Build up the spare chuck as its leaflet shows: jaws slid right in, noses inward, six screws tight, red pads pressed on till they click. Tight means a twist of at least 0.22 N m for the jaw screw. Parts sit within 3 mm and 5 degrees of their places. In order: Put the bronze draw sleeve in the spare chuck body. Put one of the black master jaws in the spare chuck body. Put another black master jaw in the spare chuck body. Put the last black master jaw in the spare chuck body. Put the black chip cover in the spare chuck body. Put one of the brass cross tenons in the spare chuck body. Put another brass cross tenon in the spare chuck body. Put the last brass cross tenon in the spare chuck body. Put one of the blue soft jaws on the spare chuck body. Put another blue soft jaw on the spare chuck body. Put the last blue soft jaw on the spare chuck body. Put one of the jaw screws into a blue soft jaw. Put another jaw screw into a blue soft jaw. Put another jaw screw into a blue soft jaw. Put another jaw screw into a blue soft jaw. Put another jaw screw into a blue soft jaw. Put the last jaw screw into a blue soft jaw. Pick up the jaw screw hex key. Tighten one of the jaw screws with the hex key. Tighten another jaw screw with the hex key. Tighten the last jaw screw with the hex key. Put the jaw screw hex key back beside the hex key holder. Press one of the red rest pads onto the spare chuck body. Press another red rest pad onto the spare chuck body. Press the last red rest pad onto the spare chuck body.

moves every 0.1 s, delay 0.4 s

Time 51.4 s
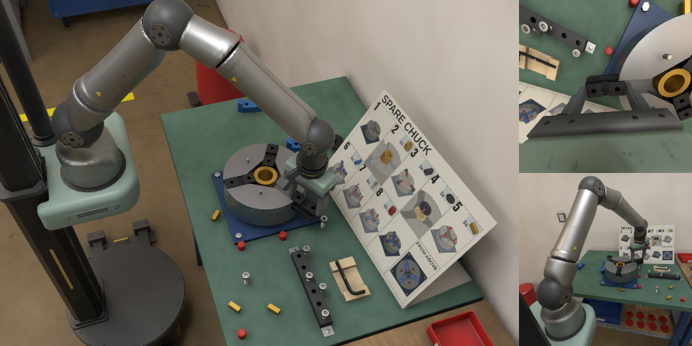C551 R532760440500600500425500566072e460655469

R494498505
R487498511
R482498516
R480499517
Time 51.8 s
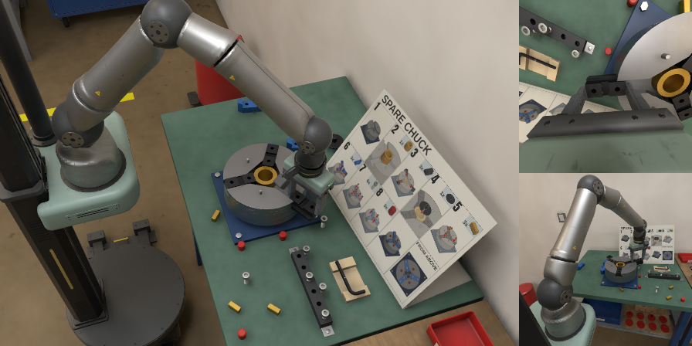C551 R531760441500600500426500567072e459654469

R482498516
R485498513
R491498508
R495498504
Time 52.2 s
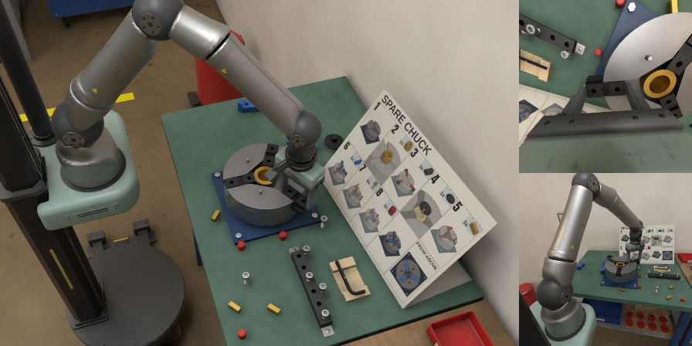C551 R525760447501600500426501567072e454650472

hold
hold
hold
R500500500500500500510
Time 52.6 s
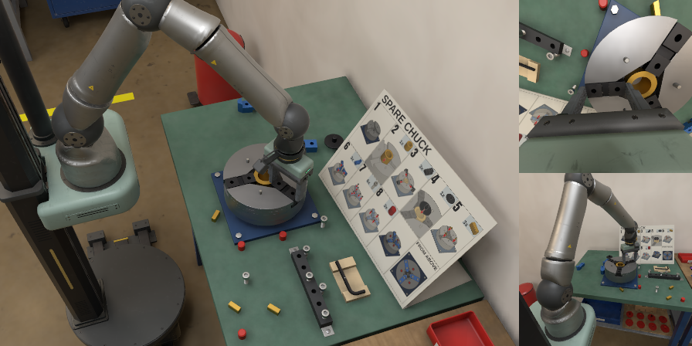C551 R520760451500600500426500567072e451647474

hold
hold
hold
hold
hold
